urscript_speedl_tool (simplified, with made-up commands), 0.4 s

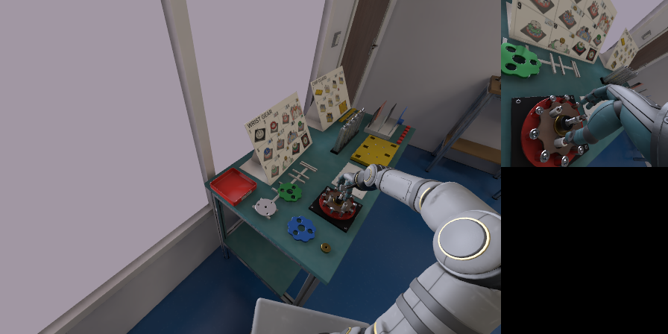R 349 577 483, 0 100 0, 9 0 100, 56, tips 13 7 105, 20 74 105, 5 75 105. Base. Camera 1483, 0 68 73, 100 0 0

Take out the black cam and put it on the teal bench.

speedl(in_tool([0.002, -0.003, 0.056, 0.00, 0.00, 0.00]), a=5)
rq_move(128)
set_thumb([0.001, 0.013, 0.001])
set_index([0.000, -0.009, 0.000])
set_middle([0.000, -0.011, 0.001])
set_base([0.000, 0.000, 0.000])
